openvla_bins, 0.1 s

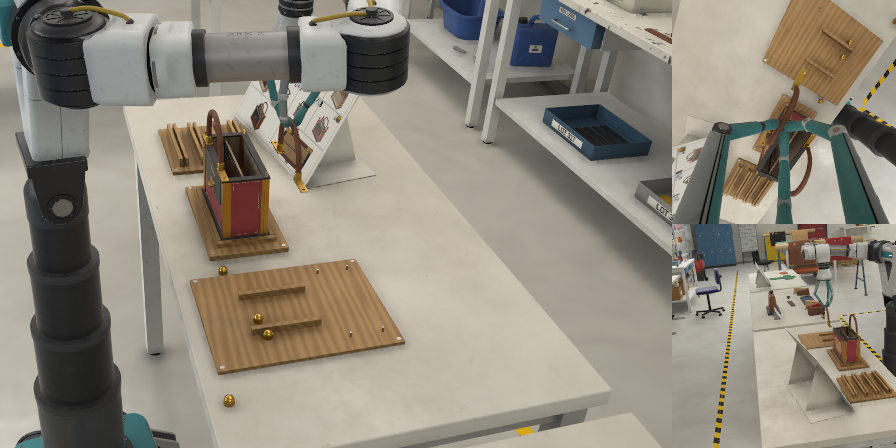R -88 -190 1500, -9 85 53, -95 9 -31, 5, tips 0 -14 199, 5 3 197, -5 3 197. Base. Camera 909, 8 -85 -53

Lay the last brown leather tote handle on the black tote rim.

121 122 136 128 128 128 18 128 128 128 128 128 128 128 128 128 128 128 128
